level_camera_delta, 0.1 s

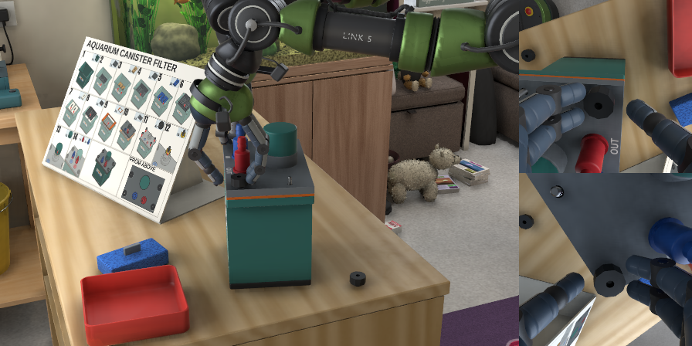R -48 465 1228, -7 99 -10, -30 -11 -95, 34, tips 0 -26 145, 12 25 147, -12 25 146. L -45 462 1052, 13 99 5, -99 13 2, 34, tips 0 26 146, 12 -24 147, -12 -25 146. Base. Camera 672, -1 40 92, 100 2 0

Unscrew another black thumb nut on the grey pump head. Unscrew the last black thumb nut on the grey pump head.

R497497499499501501501t500499499i500501500m500501500 L501501500500501500499t500500499i500500500m500500500
